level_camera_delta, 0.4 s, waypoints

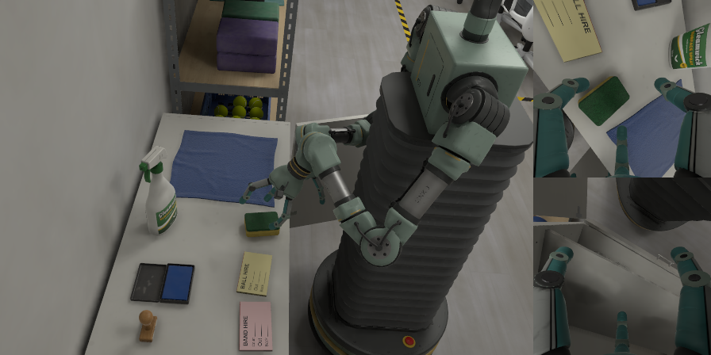R 191 1175 1173, 0 100 0, -4 0 -100, 142, tips 0 -82 147, 71 41 147, -71 41 147. L 47 974 902, -54 84 -9, -83 -55 -10, 102, tips 0 59 147, 51 -30 147, -51 -30 147. Camera 1929, 4 69 72, 100 -6 0

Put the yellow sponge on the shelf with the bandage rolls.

R500500500500500500500 L490500500503500502501i500500500m500500500
